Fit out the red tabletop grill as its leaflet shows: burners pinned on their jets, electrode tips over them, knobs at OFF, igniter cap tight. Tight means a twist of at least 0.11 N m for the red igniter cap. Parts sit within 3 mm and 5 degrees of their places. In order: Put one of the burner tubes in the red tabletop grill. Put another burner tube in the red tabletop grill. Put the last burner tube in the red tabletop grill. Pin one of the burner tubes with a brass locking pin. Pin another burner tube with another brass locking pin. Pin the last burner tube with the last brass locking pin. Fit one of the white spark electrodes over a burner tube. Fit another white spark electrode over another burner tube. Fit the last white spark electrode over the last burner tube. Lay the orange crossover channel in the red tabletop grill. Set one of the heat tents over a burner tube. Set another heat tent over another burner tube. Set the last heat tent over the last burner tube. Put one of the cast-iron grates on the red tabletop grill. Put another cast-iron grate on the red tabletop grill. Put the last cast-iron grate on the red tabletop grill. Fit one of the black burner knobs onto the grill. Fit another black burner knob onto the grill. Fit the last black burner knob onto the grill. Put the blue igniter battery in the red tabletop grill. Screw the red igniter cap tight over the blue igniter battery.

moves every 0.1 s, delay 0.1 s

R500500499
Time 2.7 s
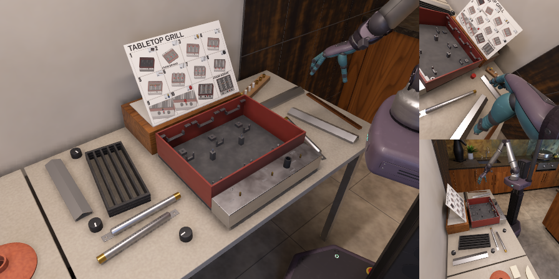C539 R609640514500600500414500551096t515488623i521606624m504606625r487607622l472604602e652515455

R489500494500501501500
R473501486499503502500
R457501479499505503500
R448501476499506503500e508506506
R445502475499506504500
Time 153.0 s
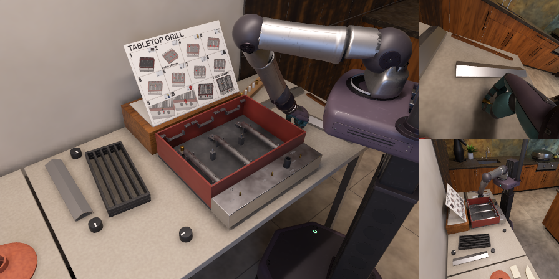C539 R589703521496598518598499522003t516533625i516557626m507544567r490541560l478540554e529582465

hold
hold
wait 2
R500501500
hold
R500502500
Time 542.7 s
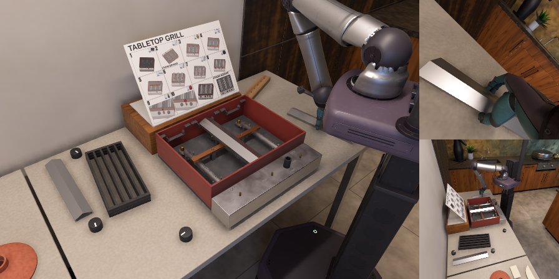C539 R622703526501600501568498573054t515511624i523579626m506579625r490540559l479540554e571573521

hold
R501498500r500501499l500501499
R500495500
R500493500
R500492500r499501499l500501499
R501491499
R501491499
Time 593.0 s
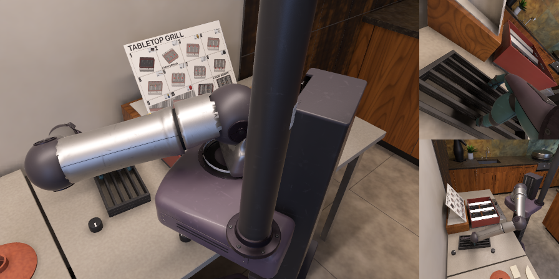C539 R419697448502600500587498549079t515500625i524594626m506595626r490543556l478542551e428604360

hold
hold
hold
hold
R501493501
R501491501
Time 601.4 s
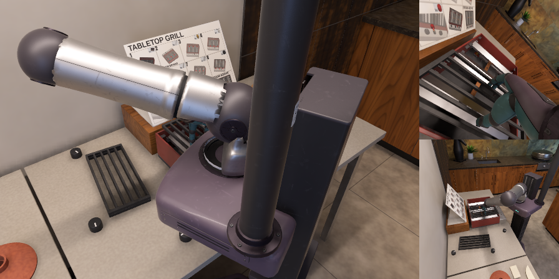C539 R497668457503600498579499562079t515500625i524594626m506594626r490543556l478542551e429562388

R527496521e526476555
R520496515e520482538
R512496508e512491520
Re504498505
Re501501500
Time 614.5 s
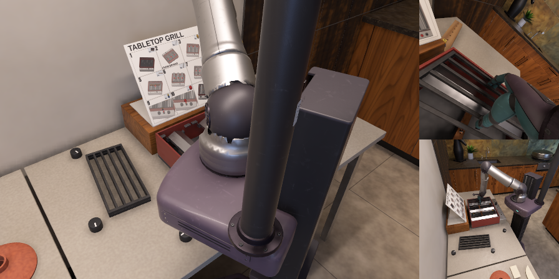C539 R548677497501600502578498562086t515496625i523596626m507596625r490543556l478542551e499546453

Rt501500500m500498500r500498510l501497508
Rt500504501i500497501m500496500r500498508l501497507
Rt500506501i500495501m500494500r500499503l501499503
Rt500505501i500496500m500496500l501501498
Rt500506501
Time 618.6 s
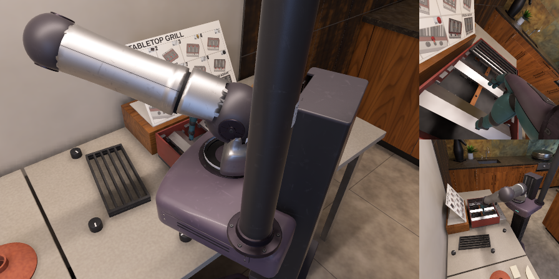C539 R494663460500600499579500561088t515495625i523598625m506598625r490541566l478539560e430559386

R444499469
R442503474500502500500e505530431
R439506480500503500500e506531445
R438509486500504500500e506531460
R437509489500504501500e505526472
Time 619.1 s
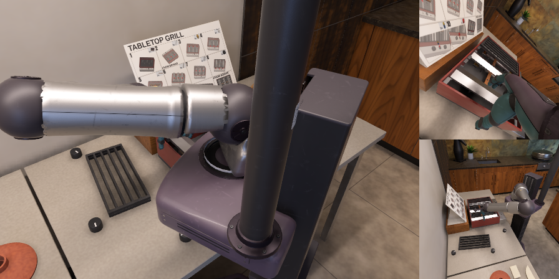C539 R468664449501600500580500560088t515495625i523598625m506598625r490541566l478539560e429574352

R438510489500504501500
R439511490500504501500
R444519495500504500500
R449527501500504500500
R452533506500504500500
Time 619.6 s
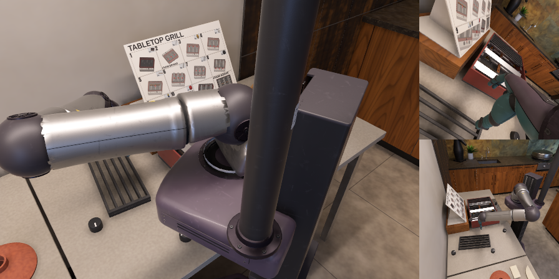C539 R445668445500600500583500555088t515495625i523598625m506598625r490541566l478539560e430581346

R452536508500504500500e494534521
R452537509500504500500e494535526
R454536508500504499500e495534528
R466534505500503500500e497528523
R480530502
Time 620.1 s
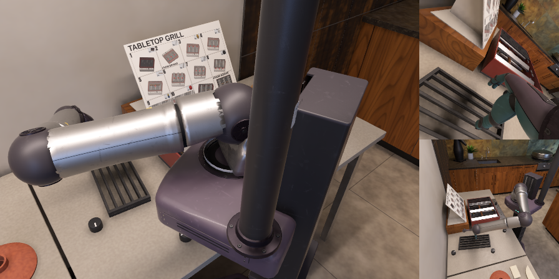C539 R425682448502600501587498550088t515495625i523598625m506598625r490541566l478539560e428595355

R491524499
R497518498
R499512498
R500507499
hold
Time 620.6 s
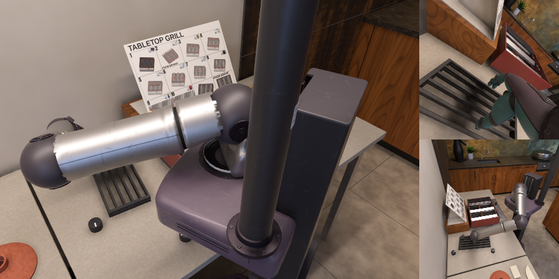C539 R420692448502600501587498549088t515495625i523598625m506598625r490541566l478539560e428601359

hold
hold
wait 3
R502500502
hold
hold
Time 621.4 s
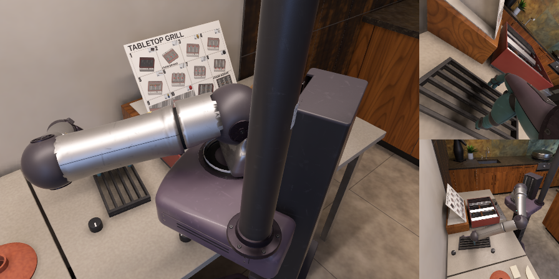C539 R420693448501600501587498549088t515495625i523598625m506598625r490541566l478539560e428602359

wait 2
R502503501
R502507501
R502511501
R502512500
R501511500
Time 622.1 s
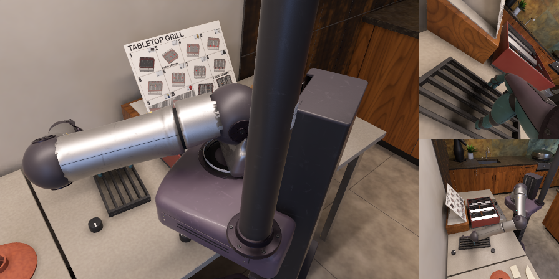C539 R420695449502600501587498549088t515495625i523598625m506598625r490541566l478539560e428603360

R501510500
R501510500
R502509500
R502508500
R501506501
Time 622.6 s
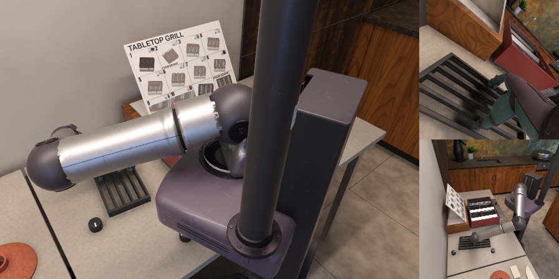C539 R420700448501600501587498549088t515495624i523598625m506598625r490541566l478539560e428606361

R501504501
hold
R502501500500501500500
Rm500502500
Rm500503500
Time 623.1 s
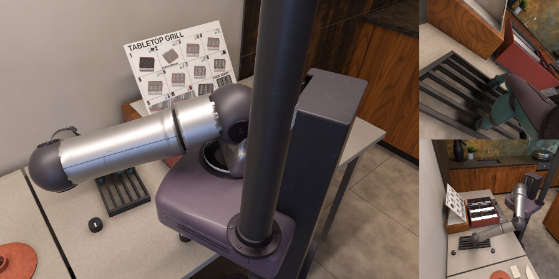C539 R420701448502600501587498549088t515495624i523598625m507597625r490541566l478539560e428607362

hold
Rm499503500
Rm499504500
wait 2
Rt500505500i500494500m500496500
hold
Rt500499500
Ri501500500m500495500
Rt500510502i500496501m500497500
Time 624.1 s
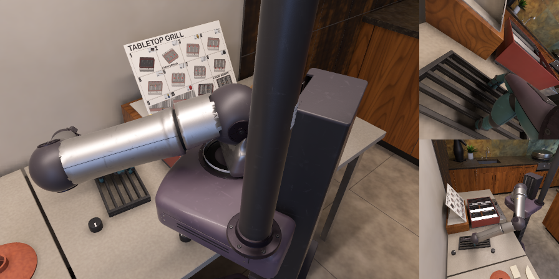C539 R420701448502600501588498548084t515494624i523593625m507594626r490541566l478539560e428607362

Rt501528501i499488501m500491499r500500498l501501498
Rt502543497i499480500m499484498r500500497
Rt502546495i499478499m499481497l501500497
Rm499480497r500500497l500500497
Rt502543495i498477499r500500497
Rt502543496l500500498
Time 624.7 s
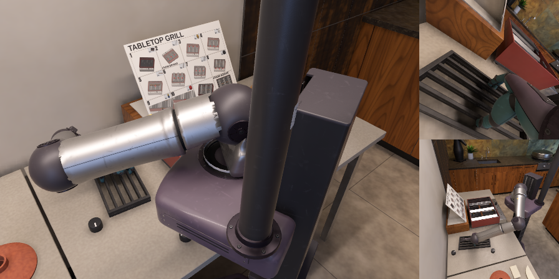C539 R420701448502600501588498548079t515498625i524592625m506593625r490541562l479540556e428607362

Rr500500497l500501498
hold
Rr500501497l500501498
hold
R502498501r500501498l500501498
R502496501
R502495501
R502493501m500481498r499501499l500500499
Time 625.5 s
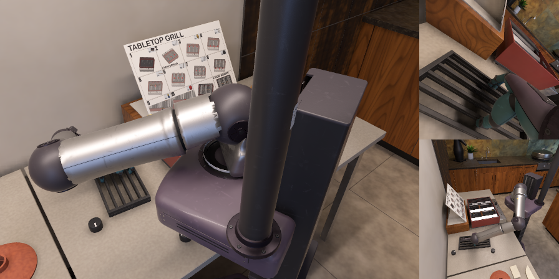C539 R420701448502600501588498548080t515498624i523592625m506592625r490542557l478541552e428607362

R502492501500500500500
R501490501
R500489500e500497498
R500488500e500497497
R501489500
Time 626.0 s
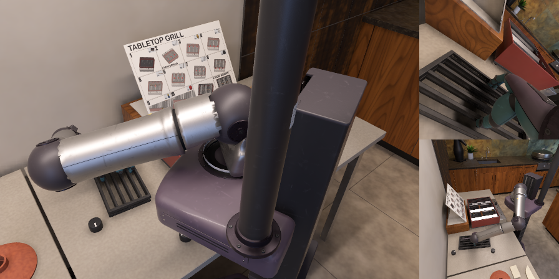C539 R420700449502600501588498548079t515498625i523592625m506593626r490542556l478541551e428606361

R501485500
R501486500
R501486500
R501490500
R501491500
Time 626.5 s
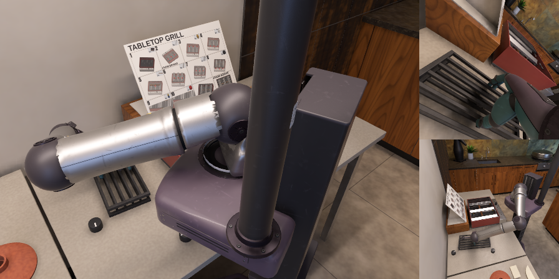C539 R420696448502600501588498548079t515498625i523592625m506593626r490542556l478541551e428604360

hold
R501493501
hold
R501495501
hold
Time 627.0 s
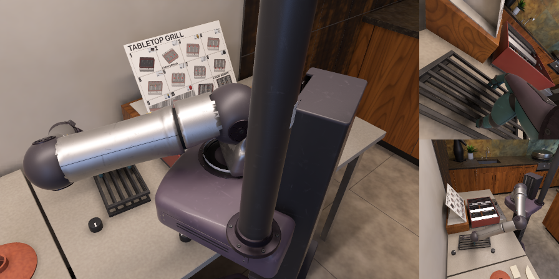C539 R420695449502600501588498548079t515498625i523592625m506593626r490542556l478541551e428603360

hold
R501491500
R502486499
R503481497
R505479494
R506479491
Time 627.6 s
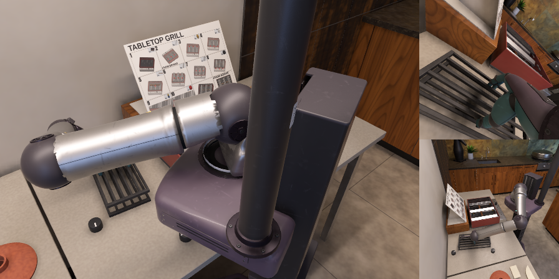C539 R420691448502600501588498548079t515498625i523592625m506593626r490542556l478541551e428600358

R507479490
R507479490
R508479491
R507478490e503491486
R507478490e503491486
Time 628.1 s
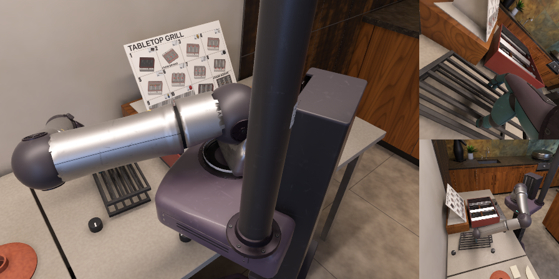C539 R423684444502600501588498548079t515498625i523592625m506593626r490542556l478541551e428595353

R510478488500499500500e504490484
R514479486e505487481
R518478486500498500500e506485480
R521479486500498500500e507485479
R522479486500497500500e507484481
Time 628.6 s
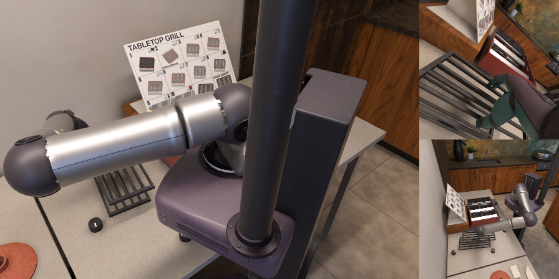C539 R428677438502600501587498550079t515498625i523592625m506593626r490542556l478541551e431591345

R522479486e508484480
R522479485500497500500e509485480
R522479486e510482480
R524483489499497500500
R527486492499497500500
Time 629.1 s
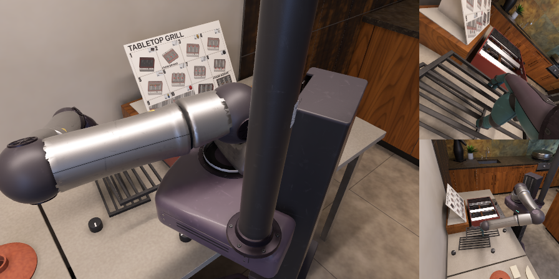C539 R435671433502600501585498553079t515498625i523592625m506593626r490542556l478541551e434586338

R529489496499496499500
R529490497499496499500
R530490498499496499500
R529490498499496499500
R530490499499496500500e504489495
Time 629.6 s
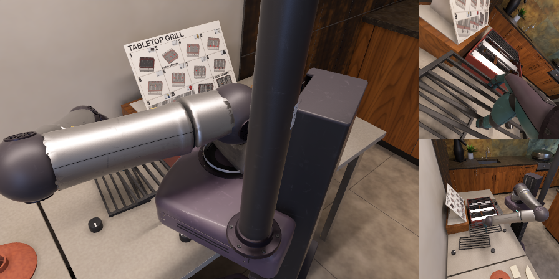C539 R446668431503600499582498557079t515498625i523592625m506593626r490542556l478541551e436580334

R530491500499496500500e503490497
R530493504499497500500e500491502
R528494507e497493507
R520496508
R512496505
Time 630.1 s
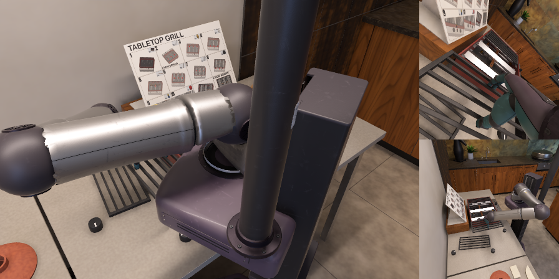C539 R458667432503600498579499561079t515498625i523592625m506593626r490542556l478541551e436576335

R505496502
hold
hold
hold
R510496504
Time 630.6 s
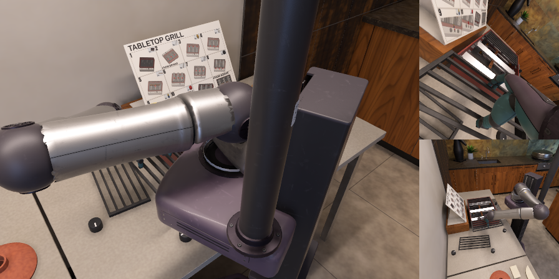C539 R459667433503600498579499561079t515498625i523592625m506593626r490542556l478541551e436576335

R518496508
R526496511
R528496513
R529496513
R528496513
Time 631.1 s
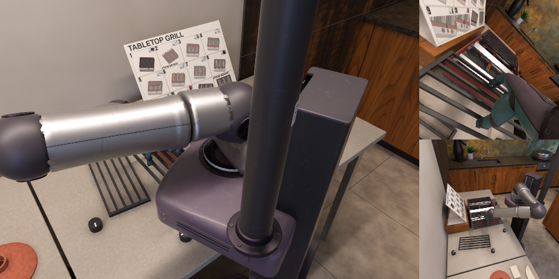C539 R466667436503600498579499561079t515498625i523592625m506593626r490542556l478541551e434575339

R526496513
R523496514e493496522
R523496515
R522497515
R522497515
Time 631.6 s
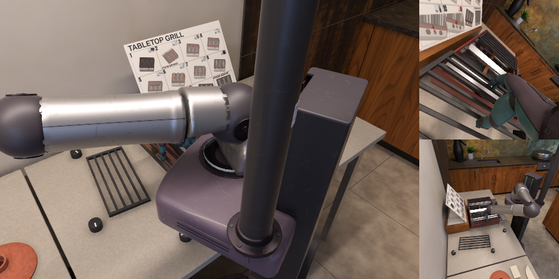C539 R477667442503600498579499561079t515498625i523592625m506593626r490542556l478541551e430573351

R522497515
R522497515t502543496i500478499
R522497515
R521497515
R520498514e497494529
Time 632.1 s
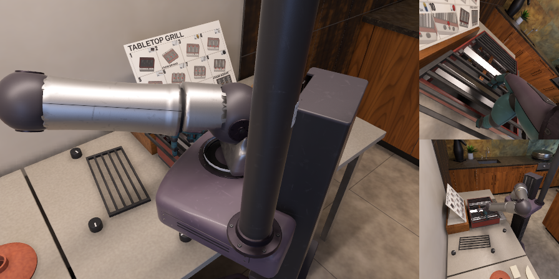C539 R484668447503600498579499561079t515498625i525592625m507593626r490542556l478541551e428570361

R517498512
R514499509
R511500507
R510500506
R510500507
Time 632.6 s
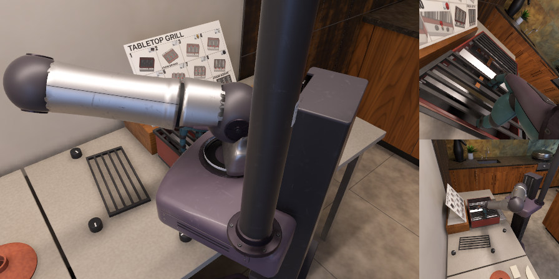C539 R490669451503600498579499561079t514498625i525592625m507593626r490542556l478541551e427568372

R510500507
R510500506
R508499504
R506498502
R504497501
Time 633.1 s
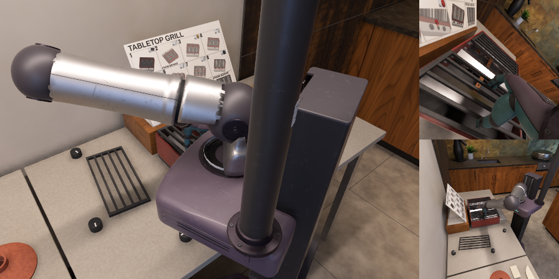C539 R493670454503600498579499561079t514498625i525592625m507593626r490542556l478541551e427567380

Rt504543496i498478499m498480497
hold
hold
R501496500500501500500
R501497501
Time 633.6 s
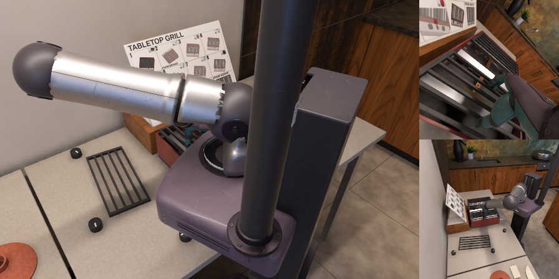C539 R494671454503600498580499561079t516498625i524592625m506593626r490542556l478541551e427567380

R501499501
R501500500500501500500
R501500500
R501500499t501543496
R501500500
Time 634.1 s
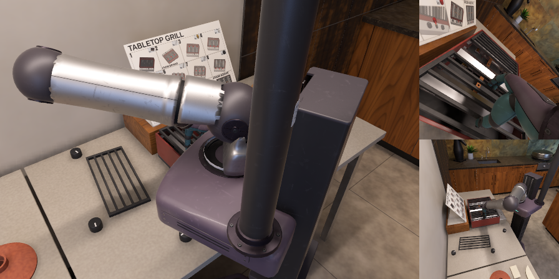C539 R493672454503600498580499560079t516498625i524592625m506593626r490542556l478541551e427569380

R501500500
R500499501
R500498502
R500498501
R501498501
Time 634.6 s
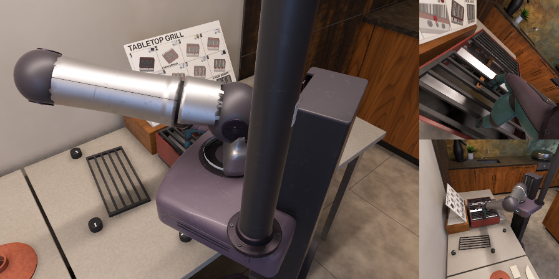C539 R493673454503600498580499560079t515498625i524592625m506593626r490542556l478541551e427570380

R501499500501500501500
R501499500
R501499500
R501498500501500501500
R501498500
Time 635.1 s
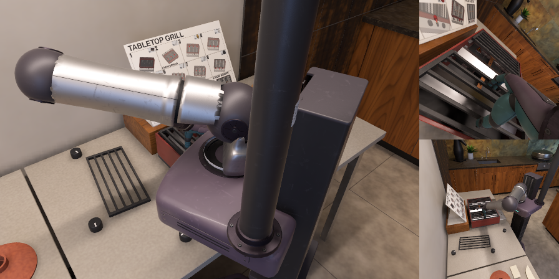C539 R493674455503600499580499559079t515498625i524592625m506593626r490542556l478541551e427570381

R501498500501500501500
hold
hold
hold
hold
hold
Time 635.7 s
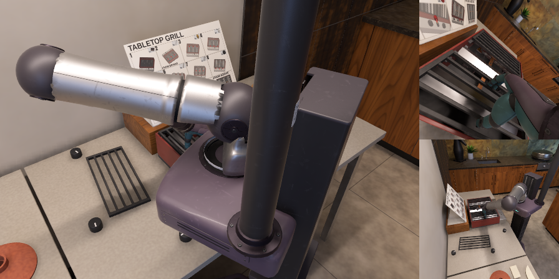C539 R493675455502600500580499560079t514498625i524592625m506593626r490542556l478541551e427569383

hold
R502497499500499500500
hold
R502498498499499499500
R502499499
R502499499t502542496i498478499m500480497
R501499500
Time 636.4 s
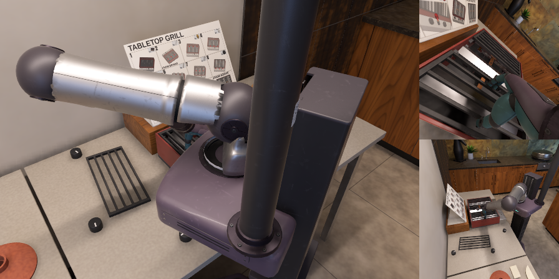C539 R493675454503600499580498560079t515498625i524592625m506593626r490542556l478541551e427569383

R501499500
R501499500
R501499500
R501499500
hold
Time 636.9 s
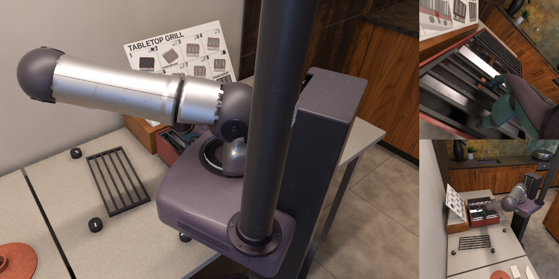C539 R493677454503600499580498560079t515498624i523592625m506593626r490542556l478541551e427570383

hold
hold
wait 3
R501497500500500501500
hold
R501497499
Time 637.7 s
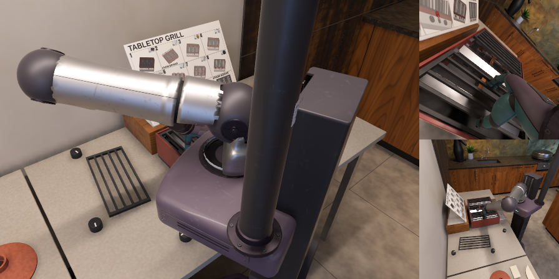C539 R493677454503600500580498560079t515498624i523592625m506593626r490542556l478541551e426571383

Re500499498
R501498499500499500500
R501498499
hold
hold
hold
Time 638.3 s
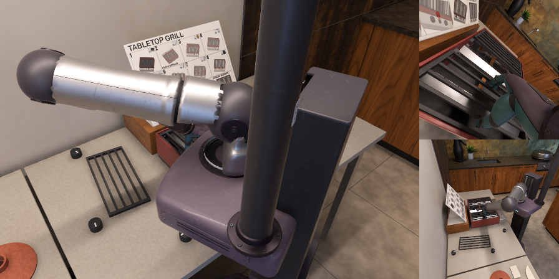C539 R493677454503600500579498561079t515498625i523592625m506593626r490542556l478541551e426571383

R501502499t500521501i499489501m500490500
Rt499500500i500499500m500499500
Rt500498500i500502500m500502500
R501501499t500497500i500503500m500503500
hold
Ri500501500
Rt500501500m500501500
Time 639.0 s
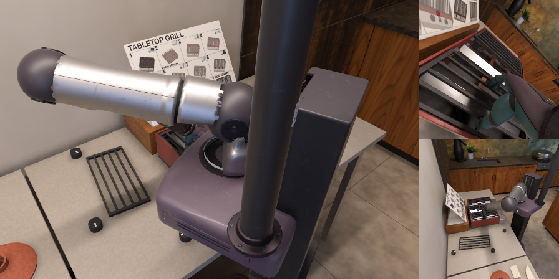C539 R493677454503600500579498561086t515496624i524596625m506596626r490542556l478541551e426571383

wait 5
R502496501m500501500
R502492501
R502489501
R501487500i500501500m500501500
R499483498500500501500
R497478496500500502500i500502500r500499501l500499501
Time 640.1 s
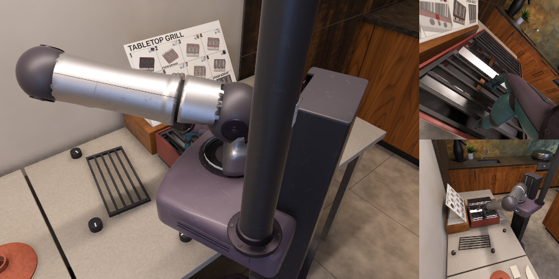C539 R493675454503600500579498561087t515495624i524597625m506597626r490542556l478541551e427569382

R496478495r500499504l501498503
R497481496500500502500l501498505
R498487497r500499507
R499492499
Rr500499505l500500502
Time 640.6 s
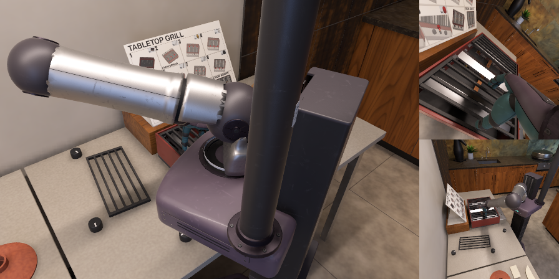C539 R491667453500600500579500561088t515495624i524599625m506598626r490541562l479539556e428562377

Rr500500502
R501499500r500500502l500500502
hold
Rl500500502
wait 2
R489498497
R476497493
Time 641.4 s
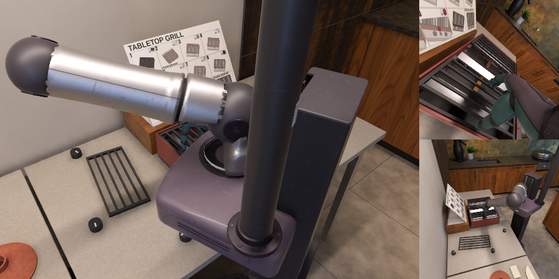C539 R491666452500600500579500561088t515495624i524599625m506598626r490540566l478539559e428562376

R465496490e500523449
R462496489e502522449
R462495489e505519454
R461496490e506516460
R457499491500501500500e506518466
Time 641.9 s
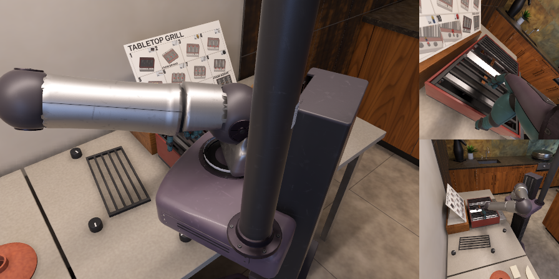C539 R479665449500600500579500561088t515495624i524599625m506598626r490540566l478539559e428570359

R453504494499503501500e504520473
R449507496500504501500
R447508497499504500500
R446507496500504500500
R447508496500504500500
